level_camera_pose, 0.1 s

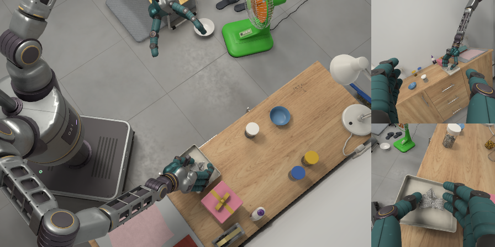R 35 1745 350, 52 75 41, 77 -19 -61, 64, tips 0 -50 232, 37 42 234, 0 42 234, -37 49 235. L -61 1444 873, 35 6 -93, -87 38 -30, 202, tips 0 120 232, 37 -117 234, 0 -117 234, -37 -117 234. Camera 1796, -1 95 31, 100 2 0
R509936337552575541577481439064t500500500i500500500m500500500r500500500 L485861468535506407413538470202t500500500i500500500m500500500r500500500

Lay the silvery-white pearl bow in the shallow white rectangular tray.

R509930338552575541577481439085t500489500i500515500m500515500r500511500 L485861468535507407433572480202
